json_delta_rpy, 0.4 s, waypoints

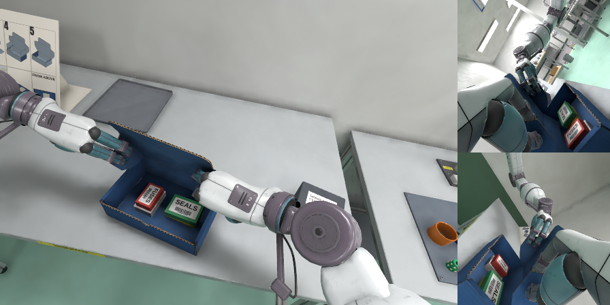R 704 -91 157, 39 47 -79, -20 88 42, 0, tips 21 47 152, 29 64 154, 5 66 153. L 678 130 158, 48 -37 -79, 0 91 -42, 0, tips 21 -46 152, 29 -63 154, 7 -65 154. Base. Camera 454 -207 599, 63 23 -74, 46 -88 13

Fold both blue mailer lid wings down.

{"right": {"position": {"x": -5.0, "y": 0.7, "z": -11.1}, "rotation": {"roll": 1.1, "pitch": -6.1, "yaw": 0.5}, "thumb": {"thumb_x": 5.1, "thumb_y": 33.3, "thumb_z": -14.7}, "index": {"index_x": 0.0, "index_y": -23.1, "index_z": -11.1}, "middle": {"middle_x": 1.1, "middle_y": -9.0, "middle_z": -4.3}}, "left": {"position": {"x": -5.2, "y": -1.8, "z": -12.1}, "rotation": {"roll": -0.1, "pitch": -6.3, "yaw": -0.5}, "thumb": {"thumb_x": 4.8, "thumb_y": -34.3, "thumb_z": -15.7}, "index": {"index_x": -0.1, "index_y": 22.8, "index_z": -11.1}, "middle": {"middle_x": 0.1, "middle_y": 11.0, "middle_z": -5.6}}}
